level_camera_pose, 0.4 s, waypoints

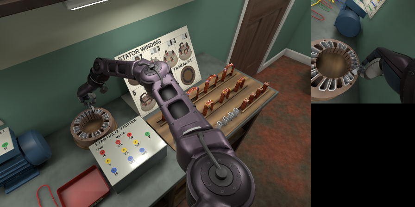R -309 562 516, -5 100 -1, -99 -5 -15, 2, tips 12 28 104, 13 47 105, 6 37 56, -8 35 49, -18 34 45. Base. Camera 674, -3 74 67, 100 4 0
R423640379495600499401495485002t500500500i500500500m500500500r500500500l500500500 B500500500

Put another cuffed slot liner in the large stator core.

R422642379492600501401492487000t500506498i501494498m500500501r500499500
